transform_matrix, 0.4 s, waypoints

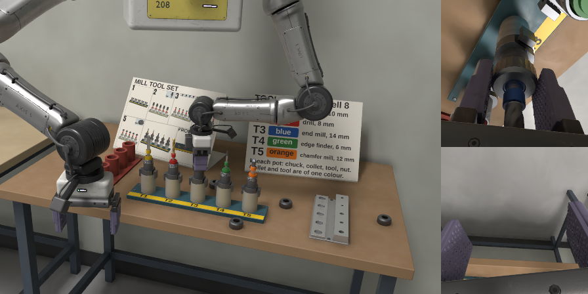R 481 -270 240, 1 0 -100, -25 -97 0, 94. L 26 67 143, 0 0 -100, 99 -12 0, 41. Base. Camera 1295 -259 736, -89 27 -38, 27 96 6
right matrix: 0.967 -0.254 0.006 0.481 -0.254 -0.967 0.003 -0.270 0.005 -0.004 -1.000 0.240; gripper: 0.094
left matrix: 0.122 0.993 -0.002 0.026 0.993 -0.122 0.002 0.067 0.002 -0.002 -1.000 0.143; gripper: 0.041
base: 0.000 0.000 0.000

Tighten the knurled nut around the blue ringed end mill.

right matrix: 0.969 -0.246 0.000 0.481 -0.246 -0.969 0.002 -0.271 -0.001 -0.001 -1.000 0.240
left matrix: 0.208 0.978 -0.002 0.026 0.978 -0.208 0.002 0.065 0.002 -0.002 -1.000 0.144; gripper: 0.031
